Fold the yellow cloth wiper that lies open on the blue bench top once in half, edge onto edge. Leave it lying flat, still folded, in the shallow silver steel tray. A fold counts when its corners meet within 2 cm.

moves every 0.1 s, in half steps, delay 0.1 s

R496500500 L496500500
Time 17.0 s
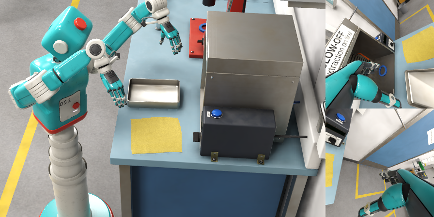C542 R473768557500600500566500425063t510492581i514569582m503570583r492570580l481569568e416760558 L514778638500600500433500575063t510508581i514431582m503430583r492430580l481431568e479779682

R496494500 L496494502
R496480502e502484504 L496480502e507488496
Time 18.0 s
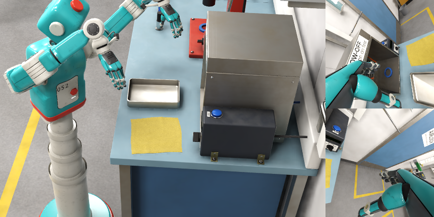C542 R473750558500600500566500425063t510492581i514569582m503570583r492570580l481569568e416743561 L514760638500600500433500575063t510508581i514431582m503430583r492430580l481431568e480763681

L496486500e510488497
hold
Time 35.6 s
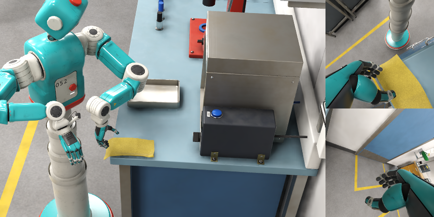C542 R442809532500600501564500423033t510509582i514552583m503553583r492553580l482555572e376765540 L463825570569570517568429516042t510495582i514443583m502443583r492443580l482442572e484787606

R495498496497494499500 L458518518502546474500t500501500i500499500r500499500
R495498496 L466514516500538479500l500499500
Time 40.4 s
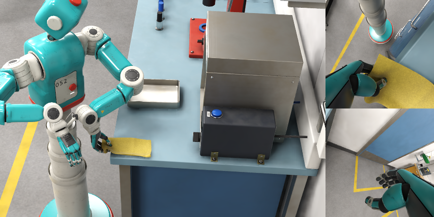C542 R441809530500600500566500425033t510509582i514552583m503553583r492553580l482555572e375765540 L464837571582558495558418497000t511470579i513461582m502461581r492464581l481462572e482790605

L499484503m500502500
L502474504
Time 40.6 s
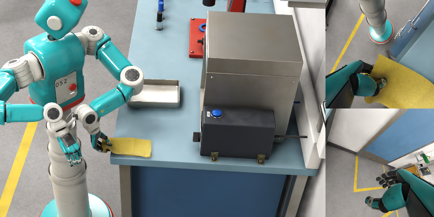C542 R441809530500600500566500425033t510509582i514552583m503553583r492553580l482555572e375765540 L464836571582558495558418497000t511470579i513461582m502461581r492465581l481463572e482790605

L504472503t501491496
L506476503i500509497m501503499l500501500
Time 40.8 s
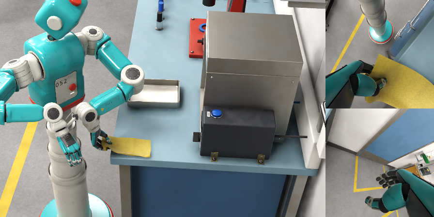C542 R441809530500600500566500425033t510509582i514552583m503553583r492553580l482555572e375765540 L464833571581558495558418497000t511470579i513461582m502462582r492465581l481463572e483788605

L504486503r500501500
Lt501490496
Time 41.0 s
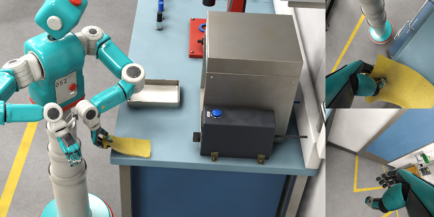C542 R441809530500600500566500425033t510509582i514552583m503553583r492553580l481555572e375765540 L465831571581558495558418497000t511470579i513461582m503462582r492465581l481464572e484787605

L499498503m500503499
hold
Li500510497r500501500l501501500
L505492504
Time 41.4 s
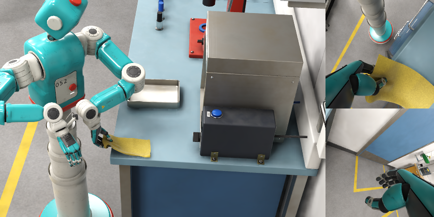C542 R441809530500600500566500425033t510509582i514552583m503553583r492553580l482555572e375765540 L465831571582558495558418497000t511470580i513461583m503462582r492466581l481464572e484787605

L513478502500500504500t501489495m500504499
L523460501502500508500i500511496l500501500
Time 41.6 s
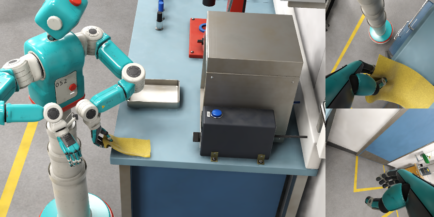C542 R441809530500600500566500425033t510509582i514552583m503553583r492553580l482555572e375765540 L465830571582558495558418497000t511470580i514461583m503462582r492466581l482465572e484786605

L537440501501500511500r500501500
L546426500500500513500m500503499l500501500
